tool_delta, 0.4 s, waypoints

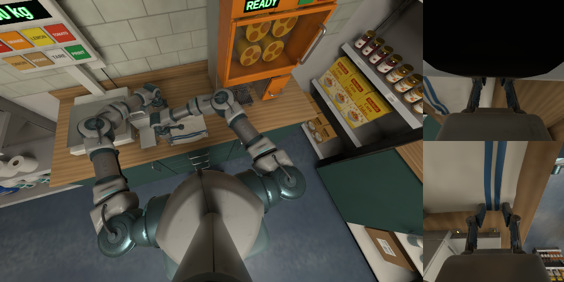R -250 792 321, -1 100 1, 26 1 -97, 38. L -298 791 486, 0 100 -1, -27 1 96, 24. Base. Head -16 69. Camera 808, 0 93 36, 100 0 0

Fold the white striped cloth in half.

R501495503499501499486 L501498503500500499489 B500500500
